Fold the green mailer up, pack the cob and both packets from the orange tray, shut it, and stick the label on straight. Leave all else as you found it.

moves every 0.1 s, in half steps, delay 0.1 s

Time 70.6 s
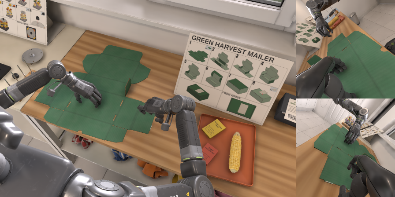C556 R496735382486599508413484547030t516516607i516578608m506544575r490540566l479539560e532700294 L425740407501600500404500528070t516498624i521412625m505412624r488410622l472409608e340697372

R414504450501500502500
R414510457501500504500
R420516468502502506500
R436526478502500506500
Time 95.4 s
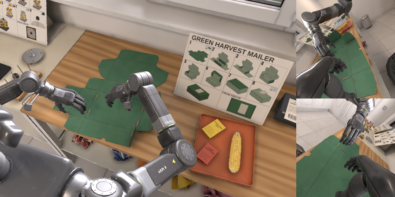C556 R464729393500600499405500531070t515504624i521589626m504589625r488590622l473592608e520695321 L411730389514599499401514510070t515496624i522410625m504411625r488410622l472409608e314692357

hold
hold
hold
hold
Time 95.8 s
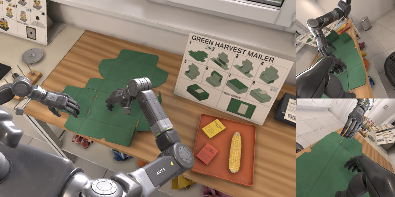C556 R463735393500600500405500531070t515504624i521589626m504589625r488590622l473592608e519698320 L405732387516599499402516511070t515496624i522410625m504411625r488410622l472409609e309690353

hold
R503498498 L503500498
hold
hold
hold
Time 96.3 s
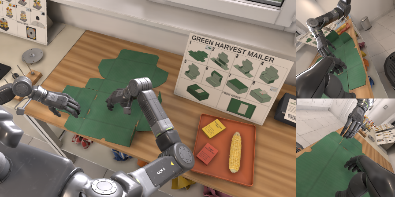C556 R464735393500600500405500531070t515504624i521589626m504589625r488590622l473592608e519698320 L406732387516599498402516511070t515496624i522410625m504411625r488410622l472409609e309690353

Li499500500m500501500
Lt500504501i498496501m500513497r500507499l500501500
Lt500509501i496493501m501534481r500525491l503519502
Lt500512499i495487499m502540463r501544470l506545490
Lt500511498i496492499m502529459r502538454l507550464
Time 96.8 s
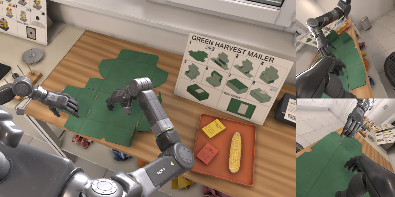C556 R464735393500600500405500531070t515504624i521589626m504589625r488590622l473592608e519698320 L406732387516599498402516511069t515501625i519406626m504428620r488421619l473415610e309690353

Li498493498m501512473r502521457l503529452
Lr500505477l500506467
Lm500501494r501501492l499497487
Lm500500496l501499496
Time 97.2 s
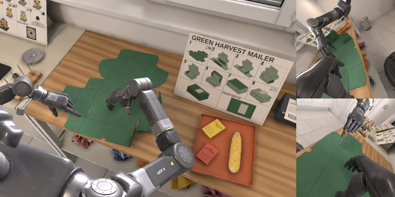C556 R464735393500600500405500531070t515504624i521589626m504589625r488590622l473592608e519698320 L406732387516599498402516511071t515512623i516395624m506457578r489460568l478462564e309690353

R501510497 L501502497t500491501i499505501r501500498l501500496
R501528497 L501510497t500489501i499511501
R499538496 L501512497t500488501i500511501l500500499
R498536497 Lt500490498i500512496
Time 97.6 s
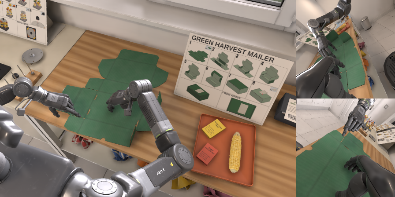C556 R464738393500600500405500531070t515504624i521589626m504589625r488590622l473592608e519698319 L406733387516599498402516511060t515504624i515401625m506457575r490460566l479461560e309690353

R499526496 Lt500489491i500513488
Ri499503500 Lt501487483i501513483
R502526496 Lt501491493i500503500m500500499
Lt499501498i500499499
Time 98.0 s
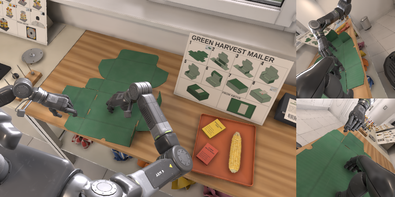C556 R463740393499600501405499531069t514503624i521587626m504589625r488590622l473592608e518700319 L405734387516599499402516511033t516487613i516421611m506457575r490460566l479461560e309691353

Rt501502500i500505499 Lt499500496i500501496
Lt499499498i500504496r500500499l500500499
Ri500506500m501501501 Lt500501498i500500498r499500500l501500500
Ri500506500 L503498505t500501501i500499500
